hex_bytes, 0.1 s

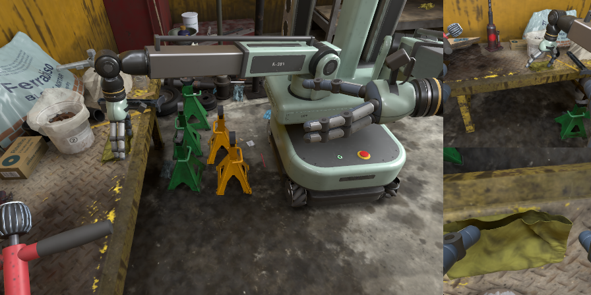R -327 538 630, -7 99 -10, 6 -9 -99, 107, tips 0 -44 144, 12 89 139, -12 69 147. L 147 265 388, -96 18 20, 20 0 98, 126, tips 0 75 145, 12 -74 147, -12 -74 147. Camera 1024, -3 68 73, 100 4 0

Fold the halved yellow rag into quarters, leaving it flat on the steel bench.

8057F881C7F280C80826D800800800800800800800800800800800800800800800000800800800800800800800800800
